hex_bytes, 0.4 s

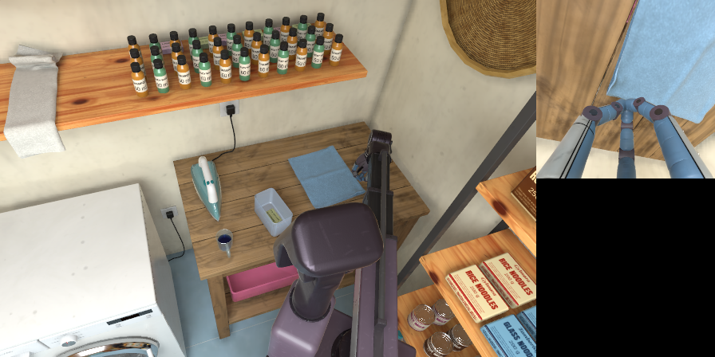R 440 1155 974, -3 99 10, -27 -10 96, 0, tips 0 -5 147, 6 2 146, -4 5 146. Camera 1250, 3 77 64, 100 -4 0

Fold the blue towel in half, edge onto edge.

803838603800800800A38800800800800800800800800800
